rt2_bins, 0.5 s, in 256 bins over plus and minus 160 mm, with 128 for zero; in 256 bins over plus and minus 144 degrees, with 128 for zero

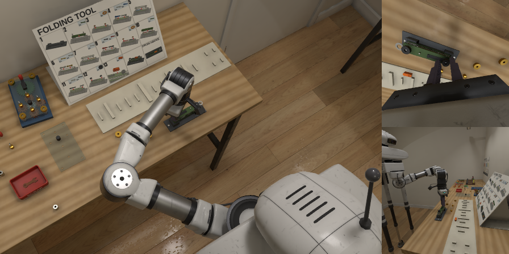R 694 -68 913, 0 0 -100, -58 82 0, 22. Base. Camera 193 325 2143, 32 -30 -90, -52 -85 10

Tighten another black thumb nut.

0 128 128 129 128 128 179 204 128 128 128
